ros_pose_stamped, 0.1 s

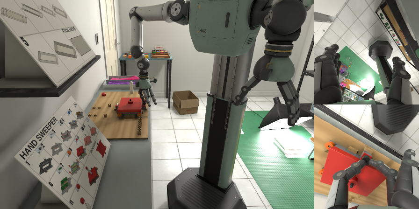R 205 -402 883, 0 0 -100, 16 99 0, 8, tips 0 -12 143, 23 92 138, 0 13 145, -23 91 138. L 454 360 1158, 0 0 -100, 0 -100 0, 126, tips 0 76 145, 23 -74 147, 0 -74 147, -23 -74 147. Base. Camera 1032 502 1400, -66 -63 -41, -69 72 0
right_pose: {position: {x: 0.2053, y: -0.4019, z: 0.8834}, orientation: {x: -0.081, y: -0.997, z: -0.001, w: 0.001}}
right_gripper: {position: 0.0077}
right_thumb: {thumb_x: 0.0000, thumb_y: -0.0124, thumb_z: 0.1434}
right_index: {index_x: 0.0230, index_y: 0.0925, index_z: 0.1376}
right_middle: {middle_x: 0.0000, middle_y: 0.0131, middle_z: 0.1455}
right_ring: {ring_x: -0.0230, ring_y: 0.0914, ring_z: 0.1384}
left_pose: {position: {x: 0.4543, y: 0.3602, z: 1.1584}, orientation: {x: 1.000, y: 0.000, z: -0.001, w: 0.001}}
left_gripper: {position: 0.1261}
left_thumb: {thumb_x: 0.0000, thumb_y: 0.0757, thumb_z: 0.1449}
left_index: {index_x: 0.0230, index_y: -0.0741, index_z: 0.1465}
left_middle: {middle_x: 0.0000, middle_y: -0.0741, middle_z: 0.1465}
left_ring: {ring_x: -0.0230, ring_y: -0.0741, ring_z: 0.1465}
base: {forward: 0.0000, left: 0.0000, turn_left: 0.000}

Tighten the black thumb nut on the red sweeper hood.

right_pose: {position: {x: 0.2085, y: -0.4027, z: 0.8809}, orientation: {x: -0.320, y: -0.948, z: -0.001, w: 0.002}}
right_gripper: {position: 0.0088}
right_thumb: {thumb_x: 0.0000, thumb_y: -0.0135, thumb_z: 0.1444}
right_index: {index_x: 0.0230, index_y: 0.0985, index_z: 0.1336}
right_middle: {middle_x: 0.0000, middle_y: 0.0116, middle_z: 0.1456}
right_ring: {ring_x: -0.0230, ring_y: 0.0984, ring_z: 0.1334}
left_pose: {position: {x: 0.4548, y: 0.3596, z: 1.1584}, orientation: {x: 1.000, y: 0.000, z: -0.001, w: 0.001}}
base: {forward: 0.0000, left: -0.0002, turn_left: 0.000}
